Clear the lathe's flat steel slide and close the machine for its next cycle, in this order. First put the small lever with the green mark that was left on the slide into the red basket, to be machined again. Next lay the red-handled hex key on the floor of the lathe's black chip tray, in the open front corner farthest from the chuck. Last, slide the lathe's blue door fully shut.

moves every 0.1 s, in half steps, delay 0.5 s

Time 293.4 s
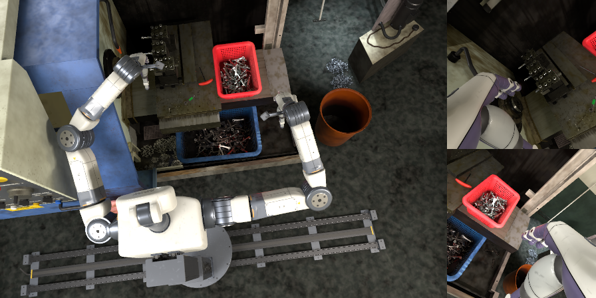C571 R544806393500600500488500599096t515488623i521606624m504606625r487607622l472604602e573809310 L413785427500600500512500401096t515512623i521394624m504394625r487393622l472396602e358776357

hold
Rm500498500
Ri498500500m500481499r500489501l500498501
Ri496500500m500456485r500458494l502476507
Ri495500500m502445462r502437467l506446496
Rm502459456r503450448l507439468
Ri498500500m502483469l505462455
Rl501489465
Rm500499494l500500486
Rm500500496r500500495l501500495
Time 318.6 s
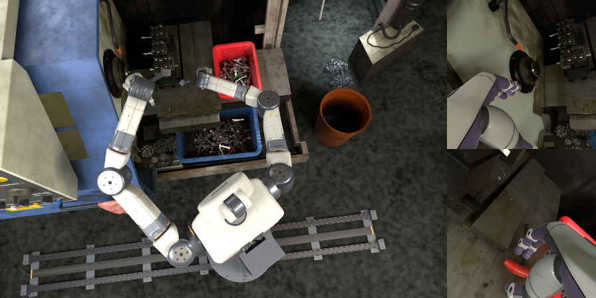C571 R458883474500600501486499599038t515518624i524570625m506572624r490541565l478539559e535825410 L413785406500600500557500418096t515512623i521394624m504394625r487393622l472396602e397776319

Rt500503500i500495500m500497501l500501498
Rt500505499m500497500r499501498
Rt500506499i500495499m500496499l500501499
Rt501507499i500494499m500495499r500502499
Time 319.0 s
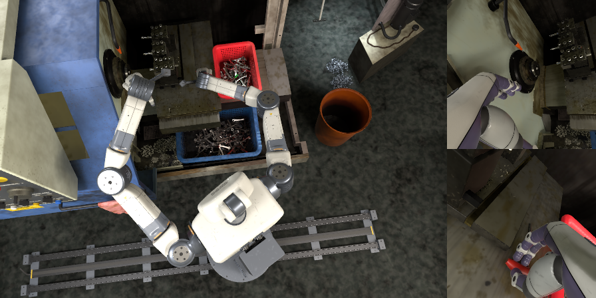C571 R458885474500600500486500599009t516535621i522559623m506559622r490540561l479540555e535826410 L413785407500600500557500418096t515512623i521394624m504394625r487393622l472396602e397776319

hold
R500496500t501509498i499493499m500494499r500501500
R500478500t500505499i499496499m500497499
R501458499t500501500i499498500m500498500r500499501l500500501
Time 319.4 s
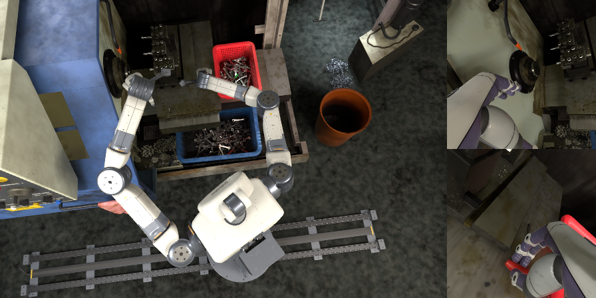C571 R458884474500600500486500599008t516534622i523558624m506558623r490541558l479540553e535826410 L413785407500600500557500418096t515512623i521394624m504394625r487393622l472396602e397776319

R505444494t499500501i500498500m500498501r500499502l500499502
R508442488t499500500i500498500m500498500r500499502
R509448487t499499502i501498501m500498501r500499507l501498506
R506466490t499500502i501498501m500497501
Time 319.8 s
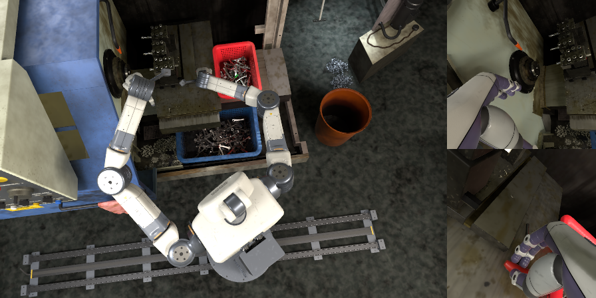C571 R458884474500600500486500599006t516535623i523556625m507556624r490542558l479541553e535825410 L413785407500600500557500418096t515512623i521394624m504394625r487393622l472396602e397776319

Rt500501501
Rt500505500
Rt500505500
Rt500504500
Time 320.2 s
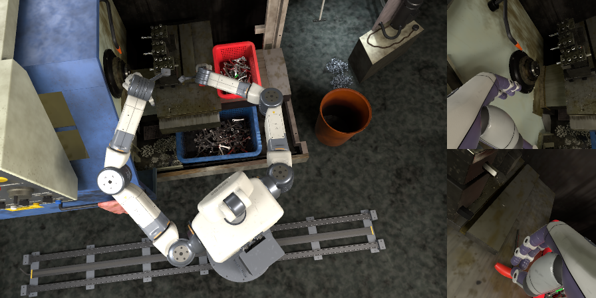C571 R459873472500600500486500599000t515537623i523552624m506553624r490541560l478540555e538821411 L413785407500600500557500418096t515512623i521394624m504394625r487393622l472396602e397776319

R499506501t500489500i500513501m501516501
R497518503500498500500t500483500i501517501m501519500
R495530506499496501500t500485500m499516500e496506499
R492536509499494501500i499509499
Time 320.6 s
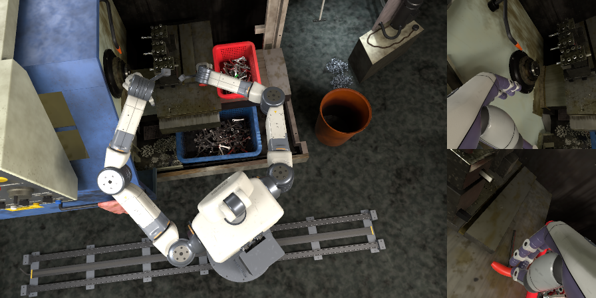C571 R460870471500600500486500599000t515539624i524551625m507550625r490540566l479539559e539820411 L413786407500600500557500418096t515512623i521394624m504394625r487393622l472396602e397776319

R492534509500494500500
R493530507500494500500m500501500
R496520504
hold
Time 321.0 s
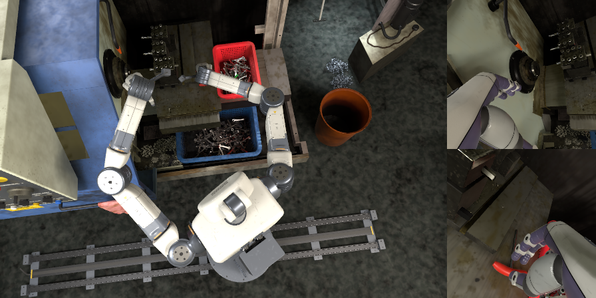C571 R460872472500600500485500599021t515528625i525563626m507566626r490540566l479539560e539821411 L413785407500600500557500418096t515512623i521394624m504394625r487393622l472396602e397776319

hold
hold
R501514501
R503526500
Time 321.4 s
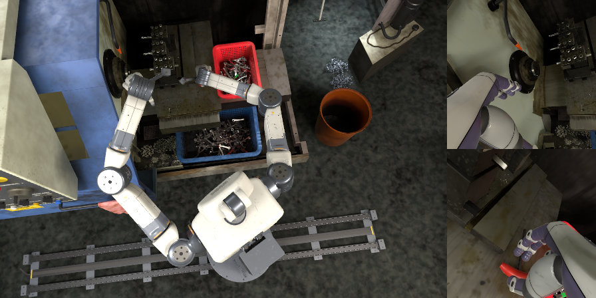C571 R458879473500600499481501598031t515524625i523569625m506570626r490540566l479539560e537823411 L413786407500600500557500418096t515512623i521394624m504394625r487393622l472396602e397776319

R501532499
R500528500
R500518500
hold
R500504500
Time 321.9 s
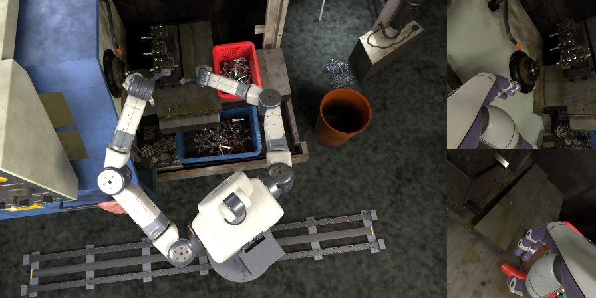C571 R458880474500600499481501598031t515524625i523569625m506570626r490540566l479539560e537824411 L413785407500600500557500418096t515512623i521394624m504394625r487393622l472396602e397776319

Rt500506500i500495500m500495500
hold
Rt500506500i500495500m500495500
Rt500506500i500495500m500495500
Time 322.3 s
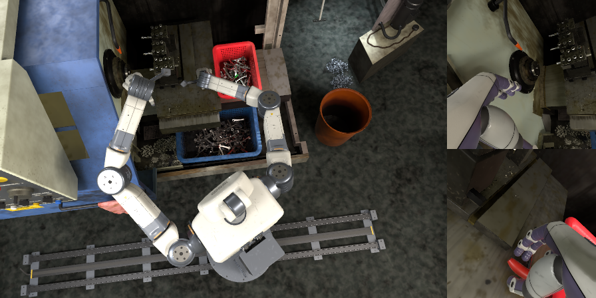C571 R458885474500600499481501598031t515523625i523569625m506570625r490540566l479539560e536826410 L413785407500600500557500418096t515512623i521394624m504394625r487393622l472396602e397776319

Rt500506500i500495500m500495500
Rt500506500i500495500m500495500
Rt500507499i500495500m500495500
Rt500503499m500495500
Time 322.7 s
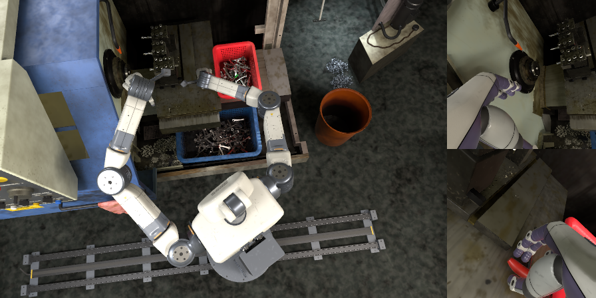C571 R458885474500600499481501598025t515526625i523566625m506566625r490540566l479539560e536826410 L413785407500600500557500418096t515512623i521394624m504394625r487393622l472396602e397776319

R501504501i500500499m500495500
R501502501t500507498i500497499m500498499
R500500500t501515496i499494498m500496497r500500498l500501498
Rt502521493i498490497m499494496r500500497l501500497
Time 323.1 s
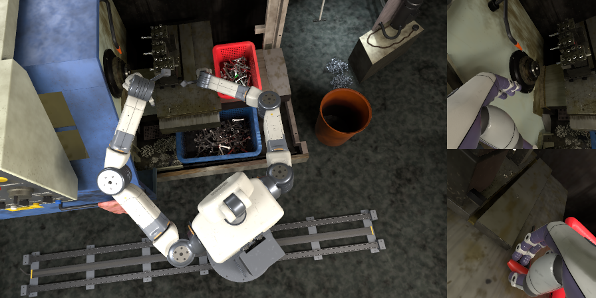C571 R458885473500600499481501598015t515531625i523560626m506561625r490540566l479539560e536826410 L413785406500600500557500418096t515512623i521394624m504394625r487393622l472396602e397776319

R500500500t502522493i498490497m499492496l501500497
Rm499491496r500500497l501500497
Ri498489496r500500497
Rl500500498
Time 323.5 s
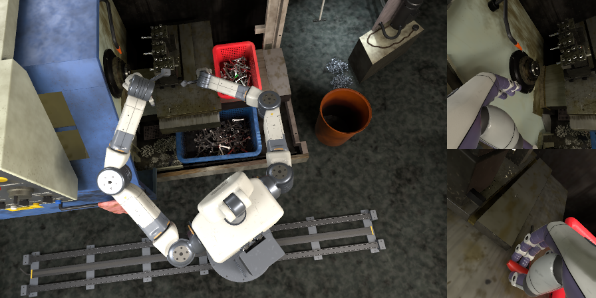C571 R458885474500600499481501598012t515531625i524559625m506557626r490540566l479539560e536826410 L413786407500600500557500418096t515512623i521394624m504394625r487393622l472396602e397776319

R500498500r500500497l500500498
R500490500
R501480499r500501497l500501498
R503474497
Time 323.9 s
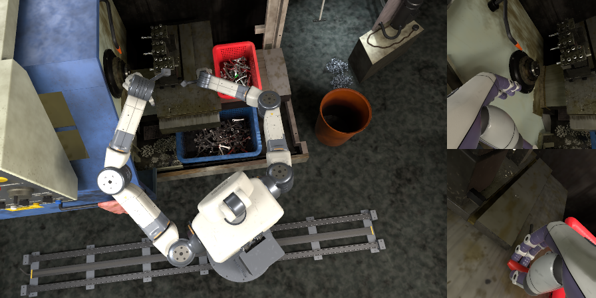C571 R458885474500600499481501598010t515533625i523558626m506558625r490540562l479539556e537826410 L413785407500600500557500418096t515512623i521394624m504394625r487393622l472396602e397776319

R504472496
R504460493t503520493r499501499l500501499
R505448491e514472505
R505450488e514472505
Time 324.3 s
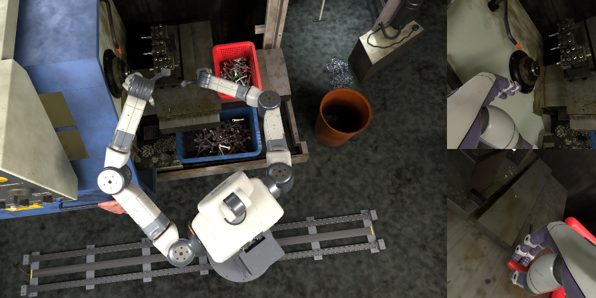C571 R458885474500600499481501598009t514533625i523558626m506558625r491540559l479539554e537826410 L413786407500600500557500418096t515512623i521394624m504394625r487393622l472396602e397776319

R506460490r500501499l500501499
R502478494
R501492499
hold
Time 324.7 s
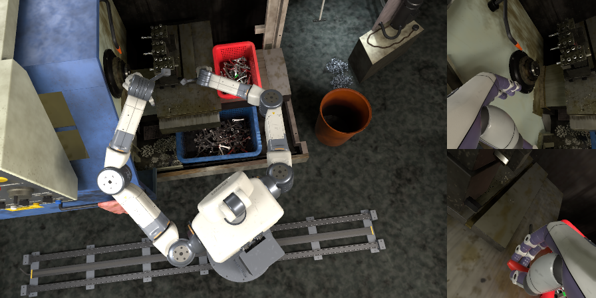C571 R459878473500600499481501598009t514533625i523558626m506558625r490541557l479540552e539824411 L413786407500600500557500418096t515512623i521394624m504394625r487393622l472396602e397776319

hold
Re499510499
Re497528497
R499500499e495544493
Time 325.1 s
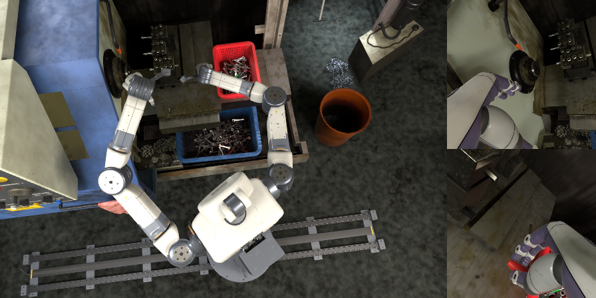C571 R460870471500600499481501598009t514533625i523558626m506558625r490542556l478542551e541819412 L413785407500600500557500418096t515512623i521394624m504394625r487393622l472396602e397776319

Re492550491
Re491548489
Re489550488
Re487550488
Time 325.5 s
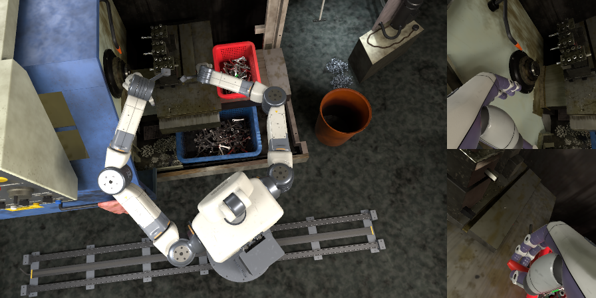C571 R460870471500600499481501598009t514533625i523558626m506558625r490542556l478542551e541820411 L413786407500600500557500418096t515512623i521394624m504394625r487393622l472396602e397776319

Re484548485
Re479546484
Re476544482
Re473546479
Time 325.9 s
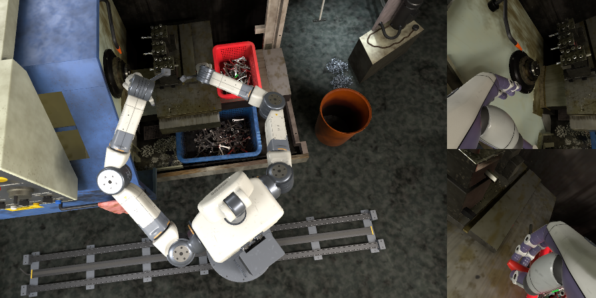C571 R460870471500600499481501598009t514533625i523558626m506558625r490542556l478542551e540829410 L413786407500600500557500418096t515512623i521394624m504394625r487393622l472396602e397776319

Re472542478
R500500500501500499500e469540478
Re466538475
R508500494501498499500e482536478 L508496491501500499500
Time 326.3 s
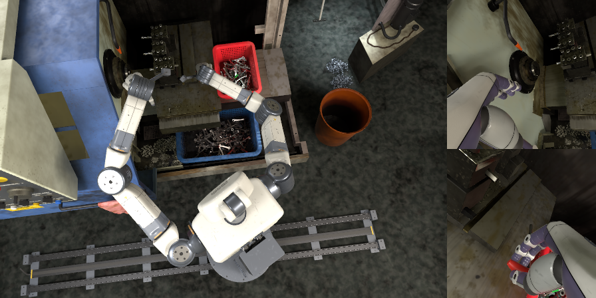C571 R460870471499600499481501598009t514533625i523558626m506558625r490542556l478542551e536839407 L413785407500600500557500418096t515512623i521394624m504394625r487393622l472396602e397776319

R527500481500496500500e516532485 L522488472504502493500
R552500466500492500500e557532490 L537480447506502487500
R574498450500488500500e593528489 L552476420507502480500
R589498440500484500500e610526485 L551480401506502476500e451498443
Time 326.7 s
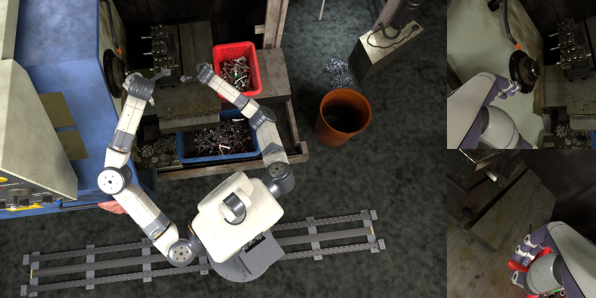C571 R460870471500600499481501598009t514533625i523558626m506558625r490542556l478542551e530848402 L413786407500600500557500418096t515512623i521394624m504394625r487393622l472396602e397776319

R593496438500482500500 L533492390503500476500e448492427
R591498439499484499500 L509504390499498477500e445490411
R590496438499484499500 L487518392496496480500e445504408
R590496438497484500500 L470528398495496482500e444524413
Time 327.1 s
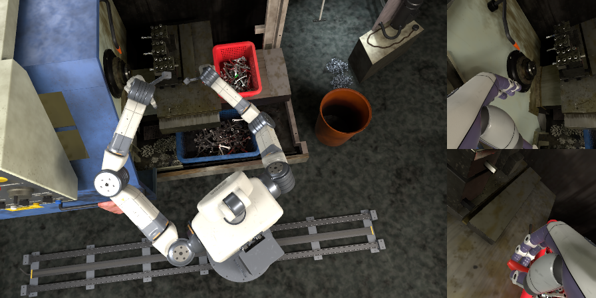C571 R465870467500600499478501598009t514533625i523558626m506558625r490542556l478542551e533856399 L417784402505600503557499418096t515512623i521394624m504394625r487393622l472396602e394776316

R593496438497482500500 L458536403495494485500
R593496438499482499500 L449540409495494488500
R595502435499482499500 L441542413495496490500
R594508436499482501500e610484427 L436544416497496492500
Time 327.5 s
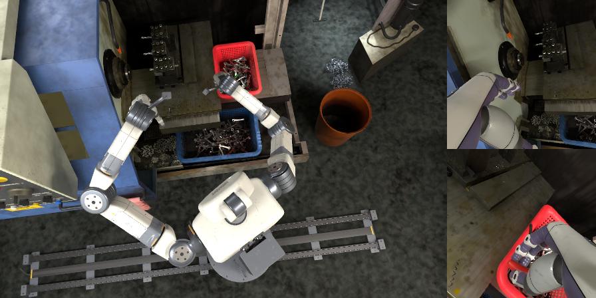C571 R484870455500600500467500594009t514533625i523558626m506558625r490542556l478542551e555861395 L425782380521598506556493418096t515512623i521394624m504394625r487393622l472396602e383776302

R593518441499480501500e598492414 L433546419498496493500
R593528446499480499500e579506402 L432550420498496493500
R589538454499484499500 L435550423500496494500
R587550462499490499500 L438556426500494494500
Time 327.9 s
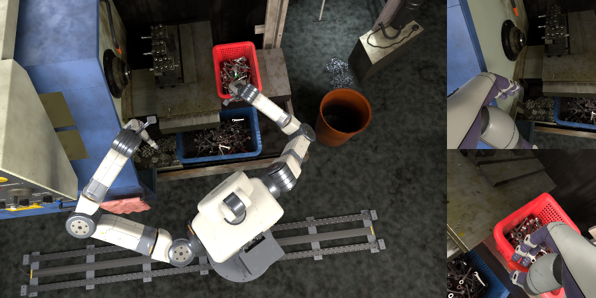C571 R503869442500600500456500590009t514533625i523558626m506558625r490542556l478542551e579860386 L418788360531595505558485420096t515512623i521394624m504394625r487393622l472396602e372783283

R580562470 L441562428502494494500
R575574479499498499500 L442568430504494496500
R569584486 L442570430504494496500
R561592495 L444570431504492496500
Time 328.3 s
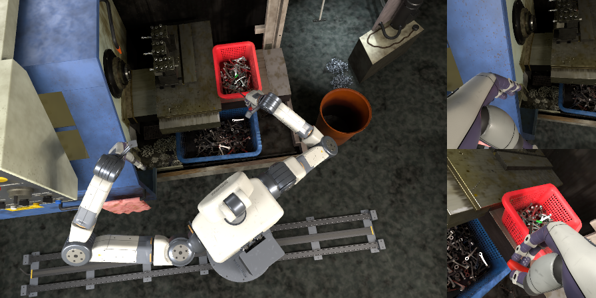C571 R523872430500600500444500583009t514533625i523558626m506558625r490542556l478542551e599859368 L404798343536593505560481422096t515512623i521394624m504394625r487393622l472396602e366795261

R555598501 L445572432505490497500
R553598504 L448574432505490497500
R551596506 L451574429507488498500
R548598506 L449574431507484501500
